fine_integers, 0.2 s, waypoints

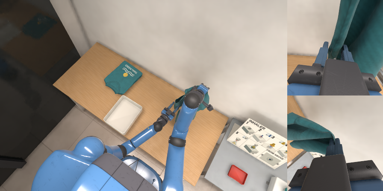R 705 -60 1524, 78 -10 -62, 61 -8 79, 3. L 677 44 1172, 99 -10 -4, -10 -99 0, 36. Base. Camera 149 -31 2388, 34 24 -91, 57 -82 0
70482,-6039,152362,17712,15514,7632,268,67738,4376,117166,22105,-1136,21280,3618,0,0,0

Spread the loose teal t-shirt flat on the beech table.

70427,-6026,152415,17713,15510,7640,0,67651,4356,117114,22095,-1132,21289,18,-1,-5,-2
